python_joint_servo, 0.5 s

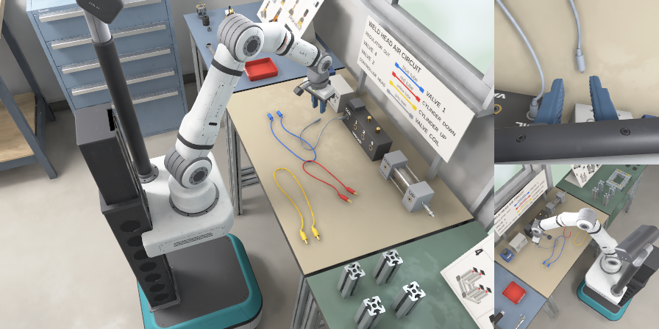R joints -20 26 103 0 41 0, 589 187 83, 17 6 -98, -33 94 0, 28. Torso joints 432. Base. Camera -8 -802 1059, 20 62 -76, 95 -32 -1
arm.servo_j([-0.341, 0.453, 1.798, -0.005, 0.707, 0.005])
arm.gripper.move(0.028)
torso.move(0.432)
base.move(0.000, 0.000, 0.000)

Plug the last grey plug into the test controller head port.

arm.servo_j([-0.346, 0.535, 1.810, 0.013, 0.622, -0.049])
